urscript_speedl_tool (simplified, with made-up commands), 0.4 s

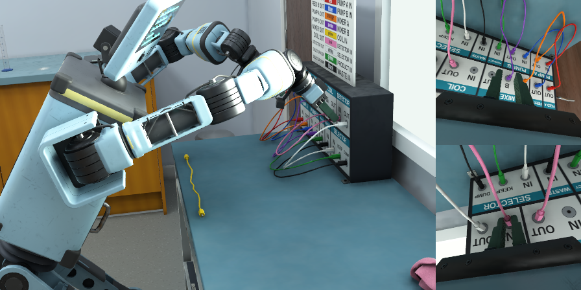R 297 506 1719, 64 77 9, -15 0 99, 13. L 161 466 1899, 61 77 18, -28 0 96, 24. Base. Camera 1540, -2 32 95, 100 6 0

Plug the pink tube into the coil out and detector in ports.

right: speedl(in_tool([0.001, 0.001, -0.001, -0.01, 0.01, 0.00]), a=5)
right: rq_move(200)
left: speedl(in_tool([0.000, 0.000, 0.000, 0.00, 0.00, 0.00]), a=5)
left: rq_move(200)
set_base([-0.001, 0.000, -0.001])
